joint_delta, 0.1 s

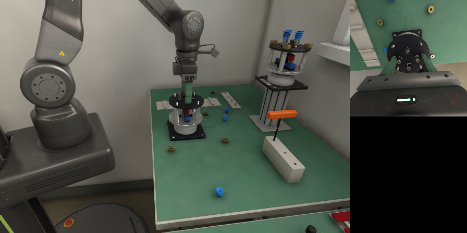R joints -1 28 105 0 47 22, 451 -61 967, 0 0 -100, -37 -93 0, 67. Torso joints 490. Base. Camera 119 -612 1259, 40 76 -51, 88 -47 -1

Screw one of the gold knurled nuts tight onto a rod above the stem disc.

R501475491500534486500 B500500500
